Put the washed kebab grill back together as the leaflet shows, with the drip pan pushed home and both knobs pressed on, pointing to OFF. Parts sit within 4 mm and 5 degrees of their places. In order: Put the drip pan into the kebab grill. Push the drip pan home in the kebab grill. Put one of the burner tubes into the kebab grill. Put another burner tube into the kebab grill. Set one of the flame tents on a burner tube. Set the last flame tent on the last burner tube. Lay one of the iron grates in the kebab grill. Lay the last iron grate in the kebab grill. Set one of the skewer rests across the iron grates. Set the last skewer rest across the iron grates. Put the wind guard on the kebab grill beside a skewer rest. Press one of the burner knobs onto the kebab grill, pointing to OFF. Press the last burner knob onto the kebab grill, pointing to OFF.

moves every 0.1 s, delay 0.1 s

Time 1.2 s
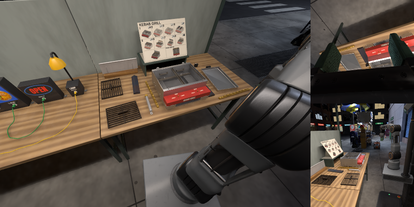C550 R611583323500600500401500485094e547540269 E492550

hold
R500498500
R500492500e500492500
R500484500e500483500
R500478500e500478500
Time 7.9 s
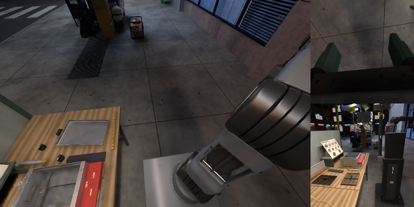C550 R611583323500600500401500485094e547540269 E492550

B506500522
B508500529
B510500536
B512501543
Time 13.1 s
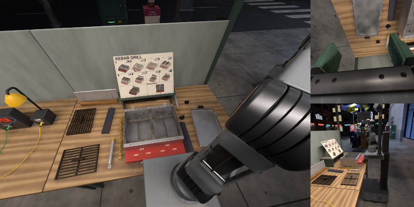C550 R611583323500600500401500485094e547540269 E492550

hold
hold
R500500500500500500468 B500500500
R499503503500502500500
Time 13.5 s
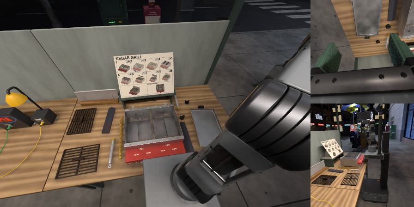C550 R611583323500600500401500485094e547540269 E492550

R499506507500504500500
R498512513500507500500
R498518518500511500500
R498524522500514500500
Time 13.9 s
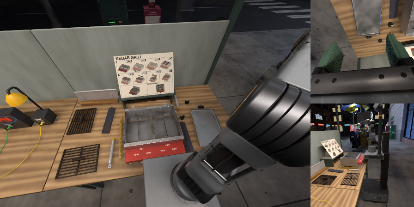C550 R610587327500600500400500493080e548540270 E492550

R498527524500516500500
R497528525500516500500
R496528525501516500500
R496527525501517500500
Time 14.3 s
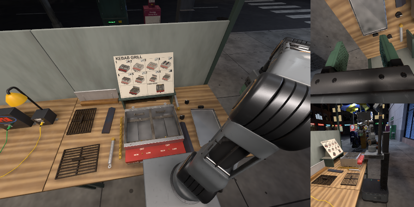C550 R609598338500600499401500517062e552541275 E492550

R497527525500517500500
R498527526500516500500
R498528527501516500500
R498528526501517500500
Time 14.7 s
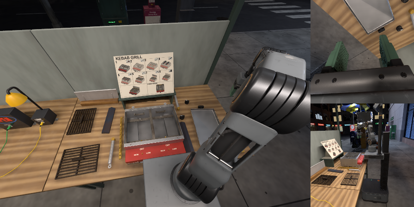C550 R608610349500600500409500540062e556543282 E492550

R498527524500517500500
R498527524500516500500
R498527525500516500500
R497528526501517500500
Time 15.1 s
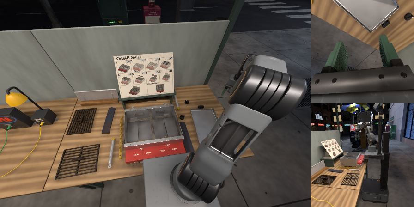C550 R607622359500600500421500562062e560547292 E492550

R496529527501517500500
R496528527500516500500
R496527527500516500500
R496528526501516500500
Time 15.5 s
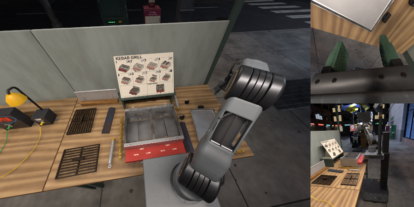C550 R606634371500600499439500579062e564554302 E492550

R497528526501517499500
R497528526500517500500
R496528527500516500500
R496529527501516500500
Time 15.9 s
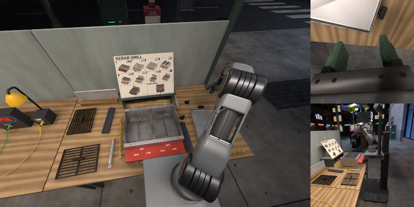C550 R604645381500600500458500591062e567563312 E492550

R496530527501516500500
R497533526500516500500
R497535524500515500500
R498538521501513499500
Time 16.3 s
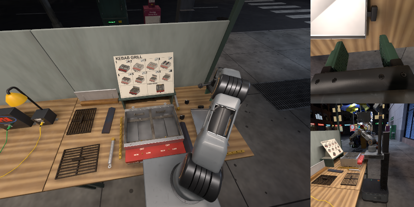C550 R603660393500600499484501599062e569575322 E492550

R499540517501510499500
R500543511500507500500
R500543506
R500538502501501500500
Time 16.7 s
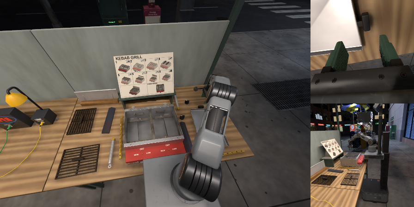C550 R602678400500600499497501600062e571589330 E492550

R500532499
R500523499
R500514500
R500506500
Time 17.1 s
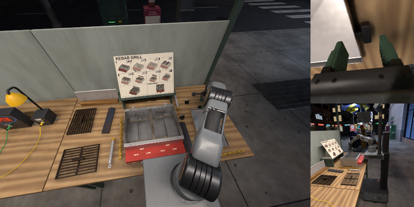C550 R602690400500600500498500600062e572598332 E492550

hold
hold
R500500500
R500501500
R500503500
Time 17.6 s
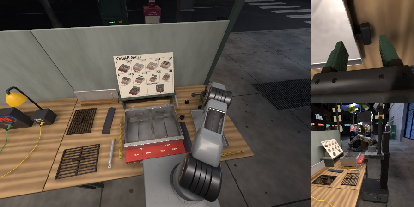C550 R602691400500600500498500600062e572599332 E492550

R500507500
R500513500
R500519500
R500521500
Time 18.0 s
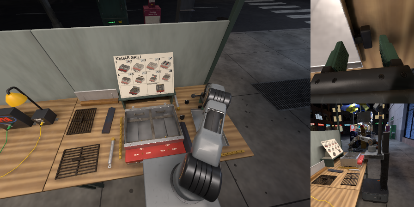C550 R602695400500600500498500600062e572601333 E492550

R500520500
R500515500
R500509501
R500504500
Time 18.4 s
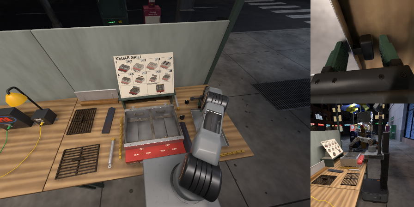C550 R602702400500600500498500600062e572607334 E492550

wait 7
R500500500500500500460
R500500500500500500460
R500500500500500500460
hold
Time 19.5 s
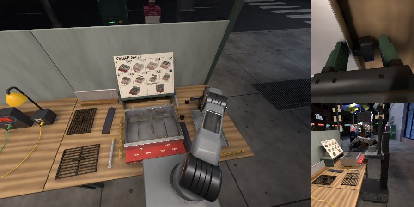C550 R602703400500600500498500600062e573608334 E492550

R500500500500500500460
R500500501500500500460
R500501500500500500462
hold
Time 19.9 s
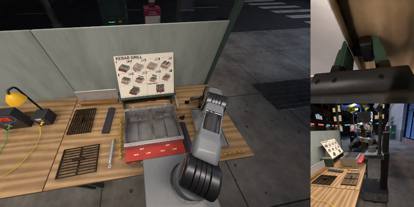C550 R602703400500600500498500600038e573608334 E492550

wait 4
R500498500
R500496500
R500490501
R500484501
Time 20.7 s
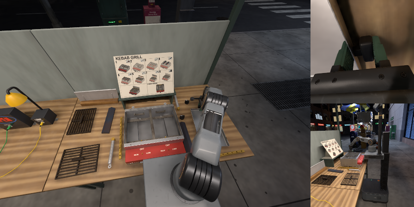C550 R602703400500600501498499600038e573607334 E492550

R501479499
R501477497497500500500
R501476496
R501476495
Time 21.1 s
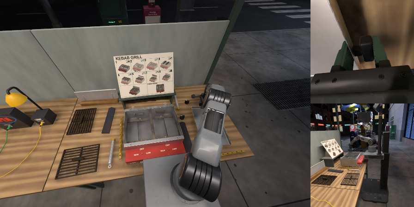C550 R603694400500600501498499600038e572601333 E492550

R500477494
R500478494
R500479495
R500482495
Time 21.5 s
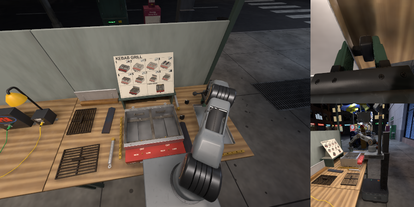C550 R603685398500600501498499600038e572593331 E492550

R500487496
R500492497
R500496498
R500498499497500500500
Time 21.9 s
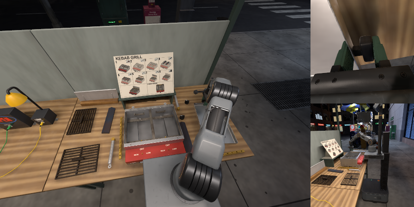C550 R603680397500600501498499600038e571589329 E492550

hold
hold
hold
hold
hold
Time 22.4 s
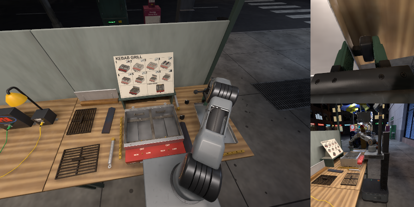C550 R603680396500600500498500600038e571589329 E492550

hold
hold
R500498498
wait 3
E501500
E510500
E526501
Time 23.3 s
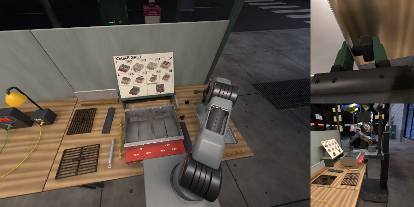C550 R603680396500600500498500600038e571589329 E492550

E549502
R499499499 E573502
E596503
E618504
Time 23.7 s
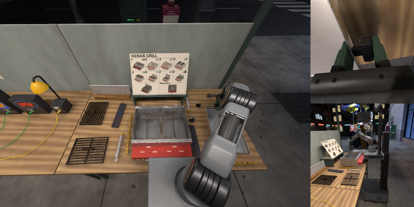C551 R630680377500600500515500599038e588588316 E502550

E638504
E654505
E667505
E676506
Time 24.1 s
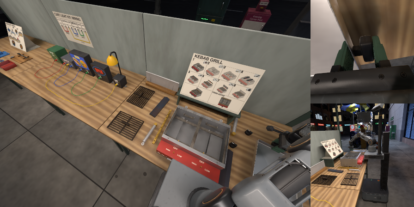C552 R690679288500600500564500576038e622588259 E533551

E683506
E685506
E683505
E677505
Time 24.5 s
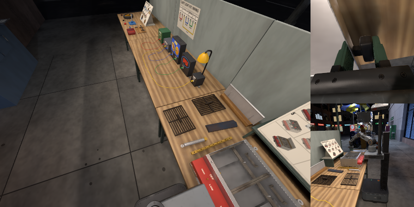C553 R679679142500600500600500510038e610587168 E577553

E667505
E653505
E637504
E617504
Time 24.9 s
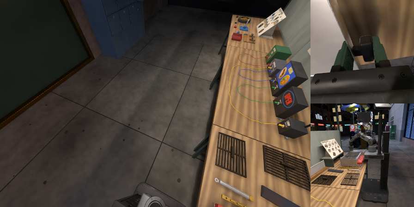C554 R576678046500600500580500441038e543587112 E620554

E595503
E570502
E545501
hold
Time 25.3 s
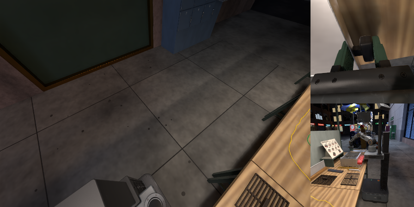C555 R490678033500600500546500411038e488587107 E645555

hold
hold
hold
hold
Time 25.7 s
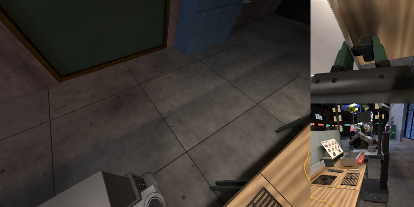C555 R474678035500600500539500408038e478587109 E650555

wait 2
E495500
E481500
E461499
E436498
E412497
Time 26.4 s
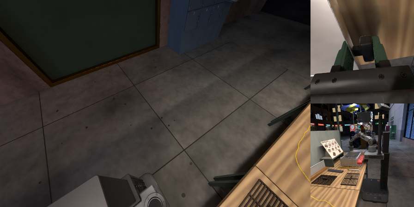C555 R493678033500600500548500412038e490587107 E645555

E390497
E370496
E352496
E337495
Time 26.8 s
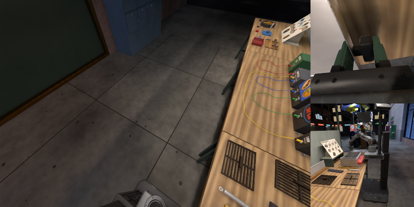C554 R583678049500600500583500444038e547587114 E618554

E325495
E318494
E315494
E316494
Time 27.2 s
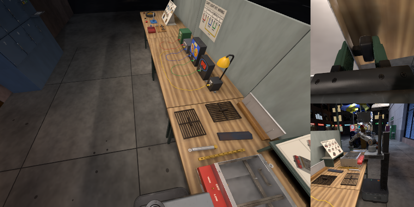C553 R683679150500600500599500515038e613587173 E575553

E320494
E329495
E341495
E357496
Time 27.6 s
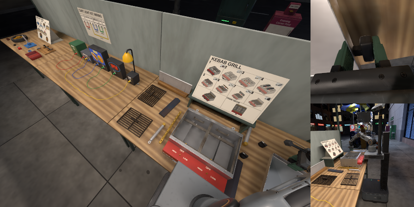C552 R692679281500600500568500574038e623588254 E536551

E375496
E396497
E420497
E445498
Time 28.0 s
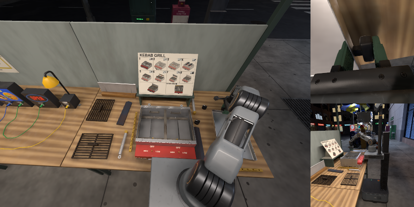C551 R626680380500600500512500599038e585588318 E500550

hold
hold
hold
hold
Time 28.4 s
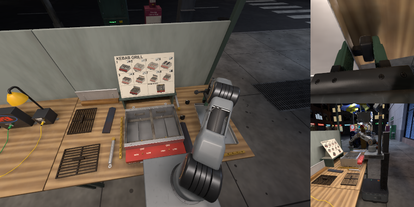C550 R603680396500600500498500600038e572588329 E492550

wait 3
B499500500
B494500500
B486500500
B476500500
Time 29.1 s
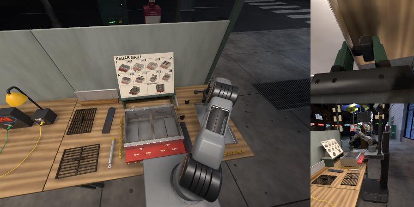C550 R603680396500600500498500600038e572589328 E492550

B467500500
B459500500
B452500500
B445500500
